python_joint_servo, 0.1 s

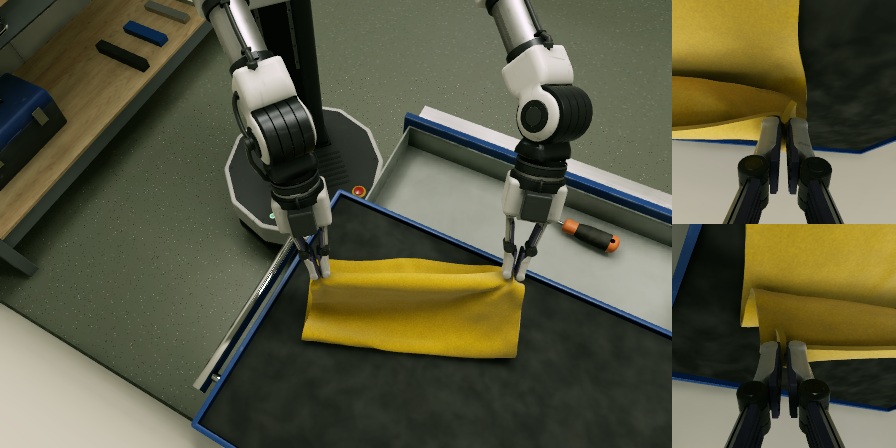R joints 124 -16 60 5 -37 22, 774 -88 1077, 44 1 -90, 15 99 9, 3. L joints 111 -1 38 25 -41 -44, 861 177 1077, 53 -28 -80, 50 87 3, 4. Torso joints 700. Camera 1087 -117 1766, -47 9 -88, 28 96 -5
right.servo_j([2.172, -0.284, 1.054, 0.090, -0.654, 0.381])
right.gripper.move(0.003)
left.servo_j([1.940, -0.017, 0.668, 0.438, -0.722, -0.767])
left.gripper.move(0.004)
torso.move(0.700)

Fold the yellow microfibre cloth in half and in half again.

right.servo_j([2.142, -0.283, 1.057, 0.174, -0.714, 0.326])
right.gripper.move(0.000)
left.servo_j([1.912, -0.009, 0.656, 0.376, -0.799, -0.729])
left.gripper.move(0.000)
